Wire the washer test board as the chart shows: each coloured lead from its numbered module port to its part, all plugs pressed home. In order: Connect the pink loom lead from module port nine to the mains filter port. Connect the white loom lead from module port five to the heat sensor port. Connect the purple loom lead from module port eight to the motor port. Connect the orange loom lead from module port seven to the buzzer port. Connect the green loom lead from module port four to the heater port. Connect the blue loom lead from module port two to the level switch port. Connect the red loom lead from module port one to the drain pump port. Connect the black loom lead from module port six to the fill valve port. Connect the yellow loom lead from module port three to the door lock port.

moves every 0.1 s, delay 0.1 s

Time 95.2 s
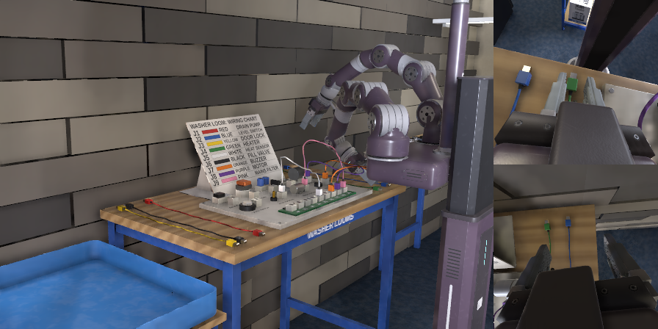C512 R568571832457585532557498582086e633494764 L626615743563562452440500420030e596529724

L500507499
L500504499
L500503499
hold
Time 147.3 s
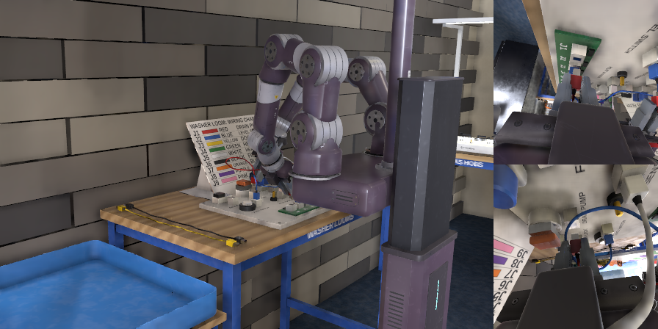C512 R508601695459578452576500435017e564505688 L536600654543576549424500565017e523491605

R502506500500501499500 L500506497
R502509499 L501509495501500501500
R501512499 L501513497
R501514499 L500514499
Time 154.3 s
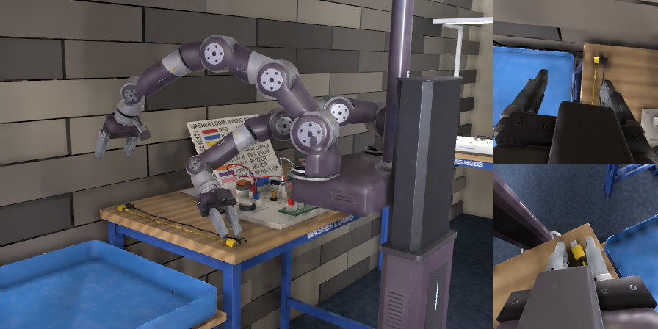C512 R491614586543562434416500446032e526544633 L401569637462584538572502569085e484495593

R503508500500500500500
R503511500
R503512500
R503513500501500501468
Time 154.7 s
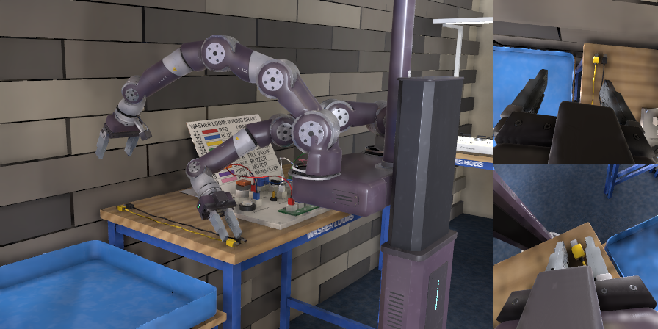C512 R491615586544561434416501445032e526549633 L401569637462584538572502569085e484495593

hold
hold
hold
hold
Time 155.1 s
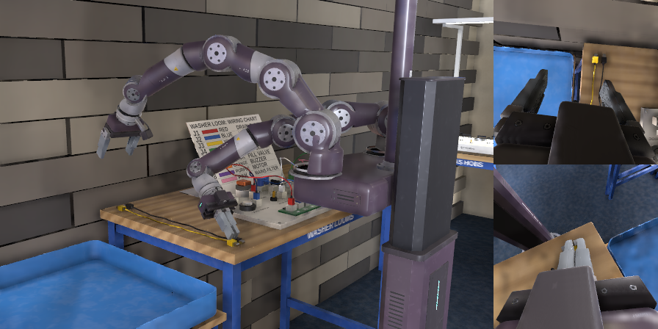C512 R491615587544560433416500445000e526550634 L401569637462584537572502569085e483495593

hold
hold
hold
hold
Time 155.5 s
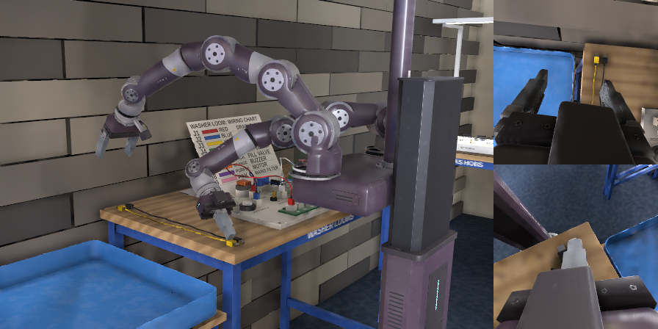C512 R491615586543560433416499445000e526549634 L401569637462584538572502569085e483495593

hold
R506506499
R507499499
R508496501
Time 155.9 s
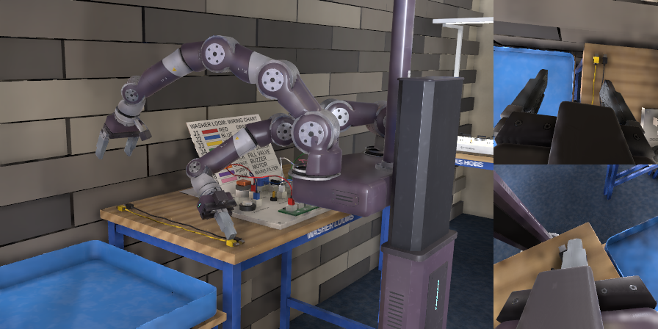C512 R491615586543561433416500445000e526548634 L401569637462584538572502569085e483495593

R510495506
R513496509
R514499509
R509501506
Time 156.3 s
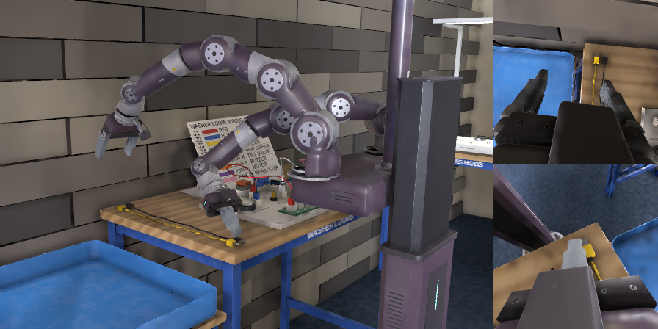C512 R496614589543562434416500446000e527540634 L401569637462584538572502569085e484495593

hold
hold
hold
hold
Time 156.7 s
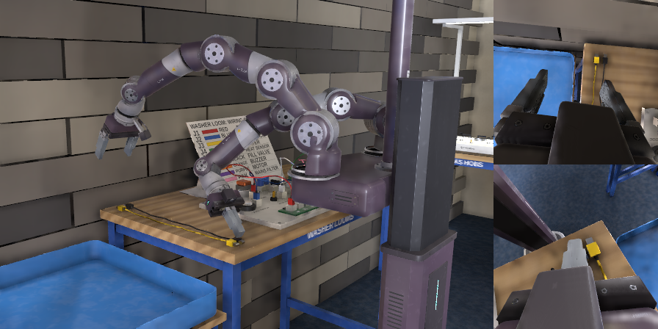C512 R497614590543562434416500445000e527538635 L401569637462584538572502569085e484495593

R500499501
R498500501
R499501500
R501502500
R503501502
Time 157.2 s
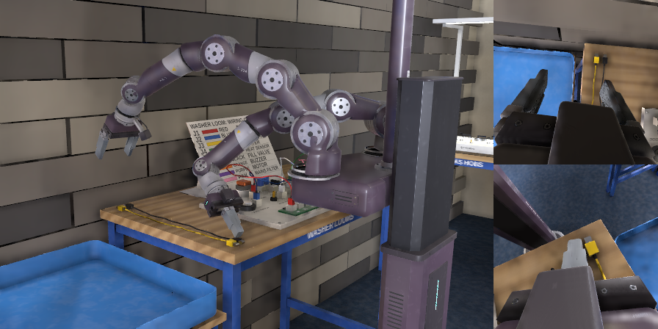C512 R496615590543562434416501445000e527539635 L401569637462584538572502569085e484495593

R505501504
R507501507
R508501508
R508501508
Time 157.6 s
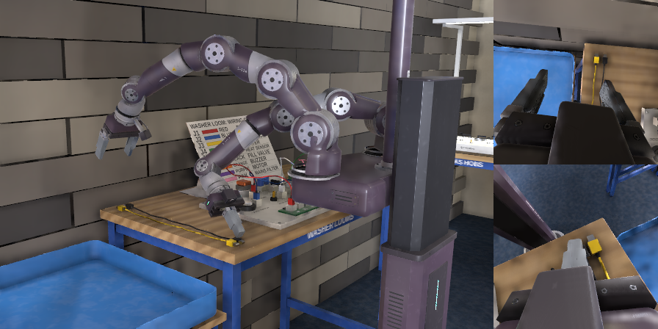C512 R497615592543562434416500445000e527538636 L401569637462584538572502569085e484495593

R508501507
R507501506
R506500504
hold
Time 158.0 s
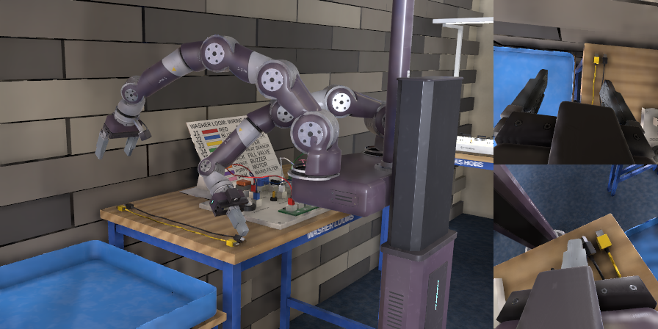C512 R500615595543562434416500445000e528535638 L401569637462584538572502569085e484495593

hold
hold
R499494503501498501500
R496490504503495503532
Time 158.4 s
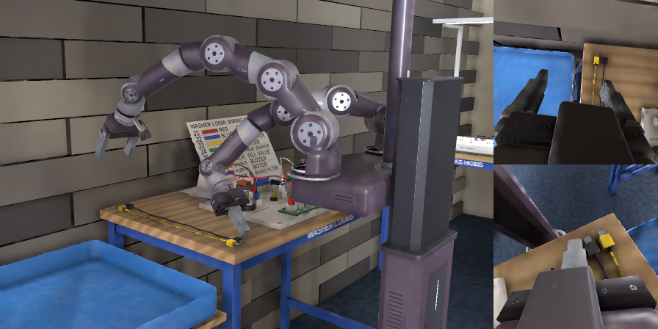C512 R500615595543562435416501445000e528534638 L401569637462584538572502569085e484495593

R490491503504493503500
R484496500504493503500
R486501499503495502500
R492503498501497502500
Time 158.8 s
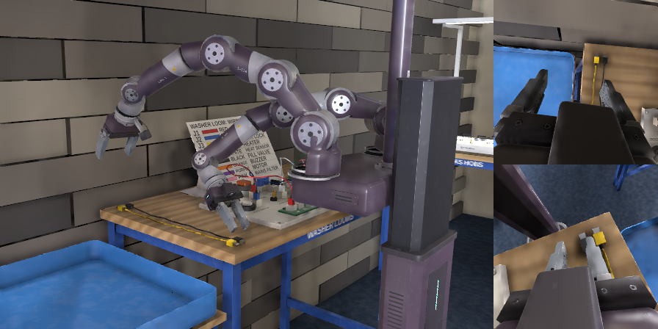C512 R495612596546567442421500438032e527537636 L401569637462584538572502569085e484495593

R498502499
hold
hold
hold
